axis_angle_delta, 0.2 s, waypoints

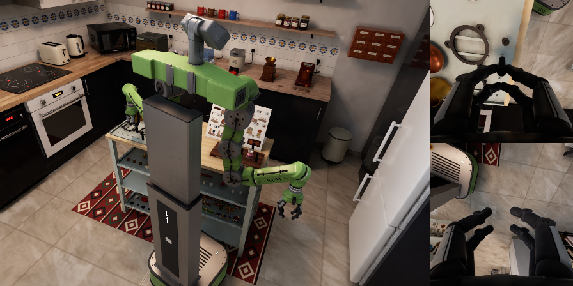R 151 -498 92, -9 -4 -100, 43 -90 0, 31, tips 18 -24 147, 18 23 146, -18 24 147, -18 -24 146. L 181 654 122, 0 1 -100, -94 -35 -1, 8, tips 18 12 145, 18 -12 146, -18 -5 145, -18 4 145. Base. Camera -802 -678 1109, 68 46 -58, 59 -81 6

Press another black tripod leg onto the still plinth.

right position: 0.0 0.0 0.0; rotation: 0.85 0.52 0.07 0.1; gripper: 3.1; thumb: 0.0 0.0 0.0; index: 0.0 -0.1 0.0; middle: 0.0 0.0 0.0; ring: 0.0 0.0 0.0
left position: 2.7 -0.6 5.2; rotation: -0.09 0.03 -1.00 4.5; gripper: 0.0; thumb: 0.0 -2.8 -1.7; index: 0.0 4.0 -2.7; middle: 0.0 3.7 -2.8; ring: 0.0 -3.7 -2.8
base: 0.0 0.0 0.0
